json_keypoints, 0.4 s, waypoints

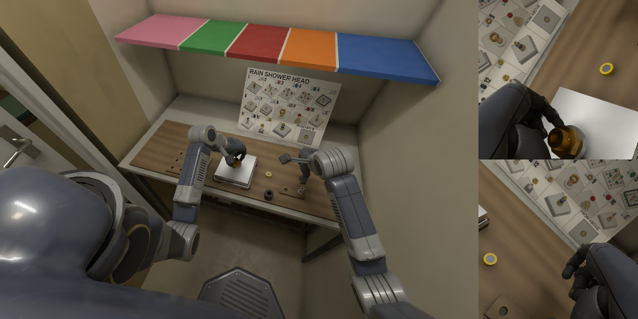R 520 -29 143, 0 -1 -100, 97 25 0, 32, tips 16 14 108, 16 79 109, 6 44 74, -10 40 66, -21 39 60. L 516 217 81, 0 0 -100, -87 49 0, 19, tips 12 -22 124, 17 -68 125, 7 -44 74, -10 -41 66, -21 -40 59. Camera 102 29 689, 56 24 -79, 39 -92 0
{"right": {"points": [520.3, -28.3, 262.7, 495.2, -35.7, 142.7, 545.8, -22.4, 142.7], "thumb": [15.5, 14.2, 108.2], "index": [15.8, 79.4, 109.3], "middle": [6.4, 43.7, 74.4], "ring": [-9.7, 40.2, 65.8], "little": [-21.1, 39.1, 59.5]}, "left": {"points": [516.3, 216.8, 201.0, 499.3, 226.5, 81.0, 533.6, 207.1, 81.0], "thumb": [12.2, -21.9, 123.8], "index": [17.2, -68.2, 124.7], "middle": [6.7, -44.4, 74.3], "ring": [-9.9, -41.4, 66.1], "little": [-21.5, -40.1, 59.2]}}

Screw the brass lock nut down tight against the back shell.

{"right": {"points": [520.5, -28.0, 262.6, 495.4, -35.5, 142.7, 545.9, -22.3, 142.6], "thumb": [15.4, 14.0, 108.2], "index": [15.8, 79.6, 109.3], "middle": [6.3, 43.4, 73.7], "ring": [-9.7, 40.2, 65.4], "little": [-21.0, 39.2, 59.7]}, "left": {"points": [516.6, 217.0, 201.1, 508.1, 222.0, 81.1, 525.5, 212.1, 81.1], "thumb": [2.7, -36.3, 122.6], "index": [25.7, -55.3, 122.9], "middle": [6.6, -44.0, 73.9], "ring": [-9.9, -41.4, 65.3], "little": [-21.1, -40.2, 58.7]}}
